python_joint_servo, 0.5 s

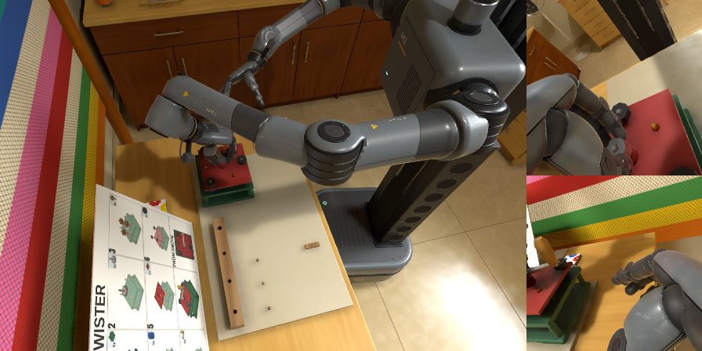R joints 21 71 -41 105 -64 23 -168, 526 -115 116, -9 80 -60, 100 9 -3, 96, tips 17 -13 122, 29 106 123, 6 107 125, -18 107 121. L joints 87 37 -83 61 131 -98 -112, 580 101 130, 0 0 -100, 89 46 0, 14, tips 17 -29 123, 25 -60 125, 6 -60 124, -14 -43 57. Torso joints 623. Base. Camera 508 615 827, -4 -55 -84, -100 4 2
right.servo_j([0.365, 1.248, -0.724, 1.827, -1.125, 0.407, -2.926])
right.gripper.move(0.096)
right.move_thumb(0.017, -0.013, 0.122)
right.move_index(0.029, 0.106, 0.123)
right.move_middle(0.006, 0.107, 0.125)
right.move_ring(-0.018, 0.107, 0.121)
left.servo_j([1.520, 0.648, -1.442, 1.060, 2.295, -1.702, -1.963])
left.gripper.move(0.014)
left.move_thumb(0.017, -0.029, 0.123)
left.move_index(0.025, -0.060, 0.125)
left.move_middle(0.006, -0.060, 0.124)
left.move_ring(-0.014, -0.043, 0.057)
torso.move(0.623)
base.move(0.000, 0.000, 0.000)

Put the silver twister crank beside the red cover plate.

right.servo_j([0.369, 1.246, -0.726, 1.824, -1.126, 0.410, -2.924])
left.servo_j([1.512, 0.640, -1.443, 1.047, 2.289, -1.701, -1.971])
left.gripper.move(0.000)
left.move_thumb(0.021, -0.059, 0.112)
left.move_index(0.024, -0.043, 0.118)
left.move_middle(0.006, -0.046, 0.118)
left.move_ring(-0.013, -0.043, 0.056)
